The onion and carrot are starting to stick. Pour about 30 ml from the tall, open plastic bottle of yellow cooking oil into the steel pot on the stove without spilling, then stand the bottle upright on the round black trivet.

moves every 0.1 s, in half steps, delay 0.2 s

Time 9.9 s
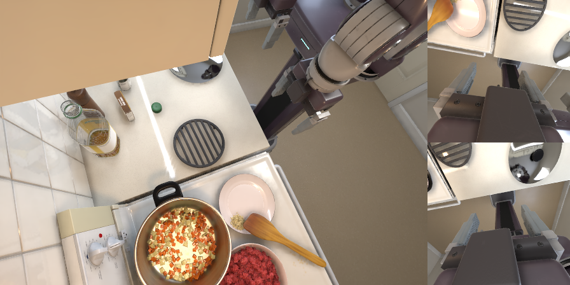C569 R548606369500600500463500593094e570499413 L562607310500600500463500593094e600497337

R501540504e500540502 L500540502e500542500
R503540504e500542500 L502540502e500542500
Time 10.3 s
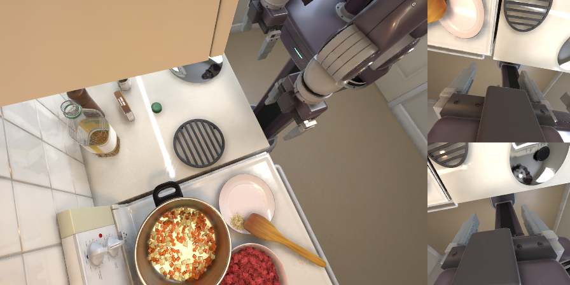C569 R548616369500600500463500593094e570508412 L562617310501600500463500593094e599506336

R500526502e504536509 L500526502e509536506
R500512502e503520508
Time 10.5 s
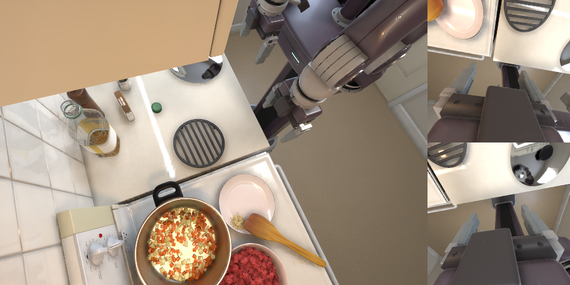C569 R548620369500600500463500593094e570513412 L562621310500600500463500593094e599511336

hold
hold
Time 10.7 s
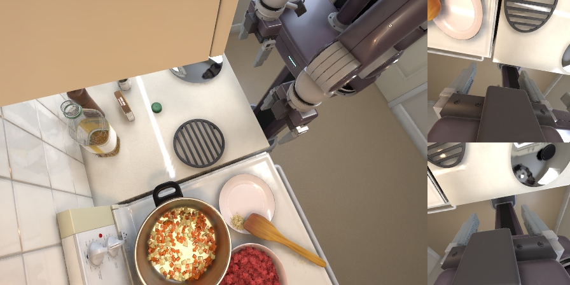C569 R548623369500600500463500593094e570517413 L562624310500600500463500593094e600515337

hold
hold
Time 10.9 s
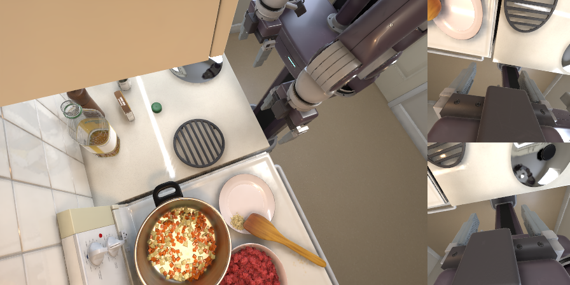C569 R548623369500600500463500593094e570518413 L562623310500600500463500593094e601516337

L500500502
L493502497498500502500
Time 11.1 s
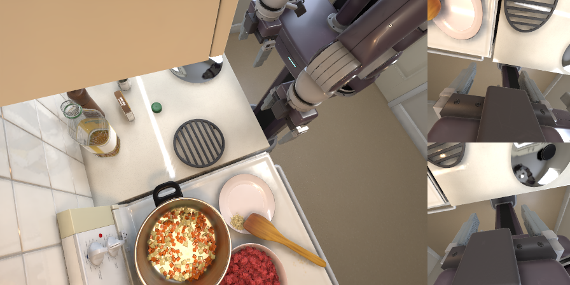C569 R548623369500600500463500593094e570517413 L562623310500600500463500593094e600516337

L471508483491502508500
L437518464485504517500
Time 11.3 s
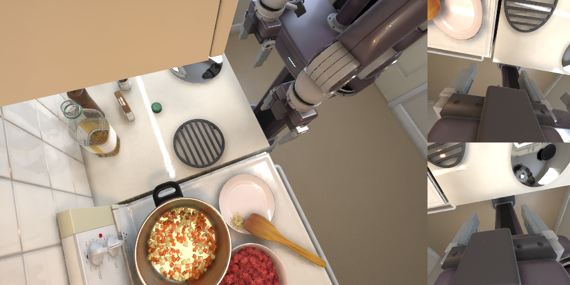C569 R548623369500600500463500593094e570517413 L562624310500600500463500593094e600516337

L400526451478506526500
L366528444472508537500
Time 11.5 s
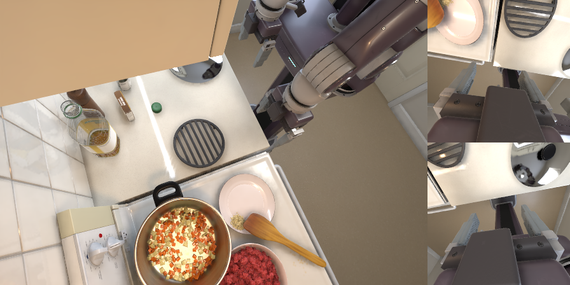C569 R548623369500600500463500593094e570517413 L557625307496600496463502593094e599516336

L338530447470510548500
L321526463471514556500
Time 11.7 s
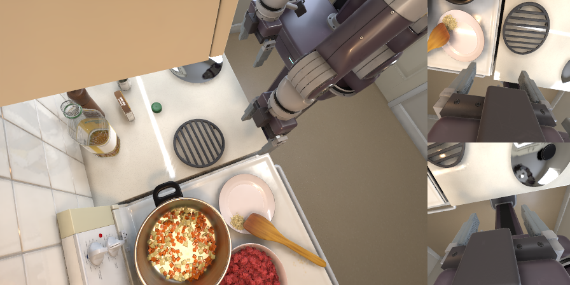C569 R548623369500600500463500593094e570517413 L545628301486598488465506594094e593519333

L315520486476518561500
L321512511483520564500
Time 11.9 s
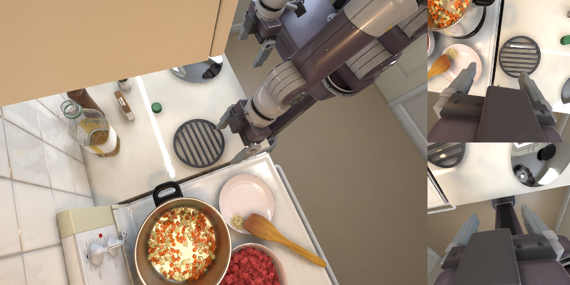C569 R548623369500600500463500593094e570517413 L526632296467592479468510594094e585523330

Re500498500 L338506535489520565500e430576494
L363502553495522562500
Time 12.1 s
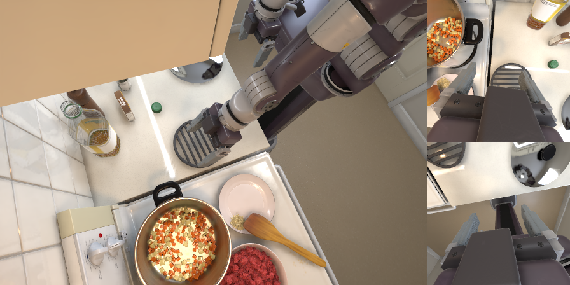C569 R548623369500600500463500593094e570517413 L506635295447581476472510595094e576530327

L393498560500522555500
L427494556502518544500
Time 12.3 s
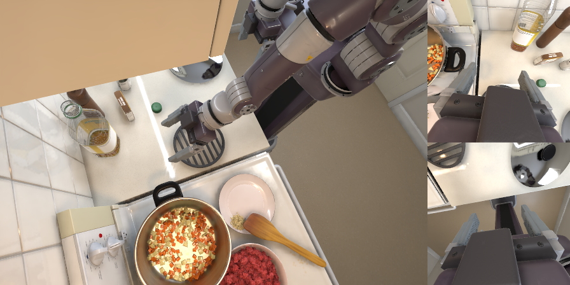C569 R548623369500600500463500593094e570517413 L489636299428566478477507597094e568538327

L455494545504514532500
L477496529501510518500
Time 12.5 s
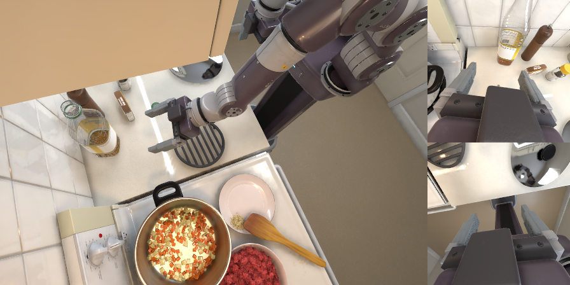C569 R548623369500600500463500593094e570517413 L478636305416552485484503599094e562545327

L492496514
hold
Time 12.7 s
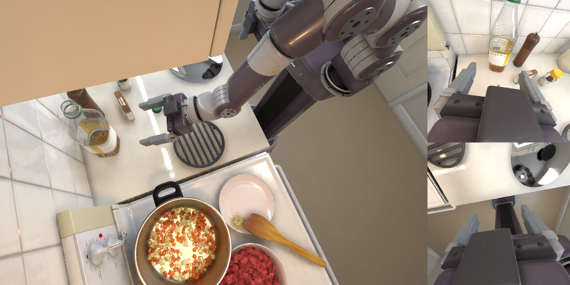C569 R548623369500600500463500593094e570517413 L474635309411544489488500599094e558550328

L502498502500500502500
hold
